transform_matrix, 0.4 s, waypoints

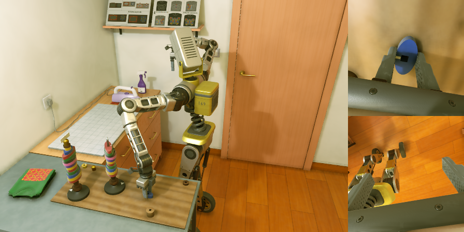R 273 -297 1256, 0 0 -100, 0 -100 0, 110. L 46 597 869, 0 0 -100, -7 -100 0, 31. Base. Camera -535 1504 1894, 37 -80 -47, -91 -41 -2
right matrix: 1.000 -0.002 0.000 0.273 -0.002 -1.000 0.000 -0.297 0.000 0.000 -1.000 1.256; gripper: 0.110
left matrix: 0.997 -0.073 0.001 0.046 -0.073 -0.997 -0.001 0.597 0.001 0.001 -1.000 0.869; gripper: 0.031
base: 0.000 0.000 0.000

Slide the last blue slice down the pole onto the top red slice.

left matrix: 0.919 0.394 0.000 0.070 0.394 -0.919 0.002 0.595 0.001 -0.002 -1.000 0.945; gripper: 0.000
